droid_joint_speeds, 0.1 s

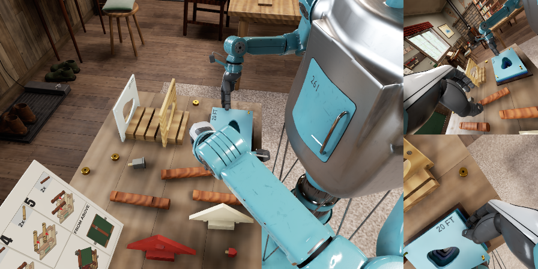R joints -27 34 19 126 58 -88 107, 269 -299 60, 18 83 -53, -4 -53 -85, 4, tips 17 38 124, 22 58 126, 4 57 126. L joints 70 41 -69 108 92 -55 -24, 432 45 231, 2 -19 -98, -12 97 -19, 43, tips 15 -18 124, 21 -76 125, 4 -76 125. Torso joints 357. Base. Camera 525 466 748, -14 -68 -72, -98 20 1

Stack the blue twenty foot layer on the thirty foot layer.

[-0.15, 0.10, 0.37, -0.05, 0.28, -0.07, -0.18, 0.94, 0.000, -0.011, -0.002, 0.005, 0.021, -0.006, 0.001, 0.013, -0.004, 0.00, 0.00, 0.00, -0.01, 0.01, 0.00, -0.01, 0.56, 0.000, 0.000, 0.000, 0.000, 0.000, 0.000, 0.000, 0.000, 0.000, 0.000, 0.000, 0.000, 0.00]
